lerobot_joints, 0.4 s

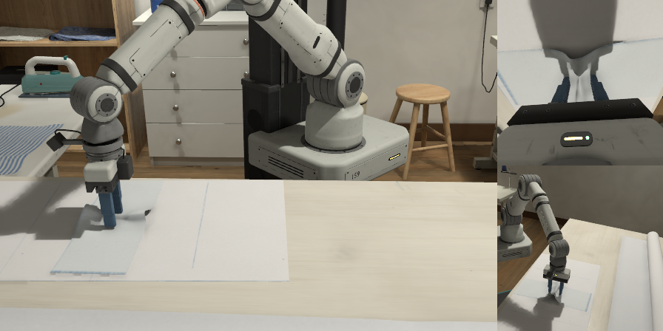R joints 90 43 80 0 57 -136, 66 -629 901, 1 0 -100, -73 69 0, 40. Torso joints 455. Camera 933 -1035 1428, -69 59 -43, 66 75 -2
{"j1.pos": 89.5, "j2.pos": 42.7, "j3.pos": 80.3, "j4.pos": 0.5, "j5.pos": 57.3, "j6.pos": -136.5, "grip.pos": 36, "t1.pos": 455.0}

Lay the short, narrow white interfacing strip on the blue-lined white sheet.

{"j1.pos": 89.6, "j2.pos": 41.6, "j3.pos": 79.7, "j4.pos": 0.4, "j5.pos": 58.9, "j6.pos": -136.5, "grip.pos": 36, "t1.pos": 455.1}
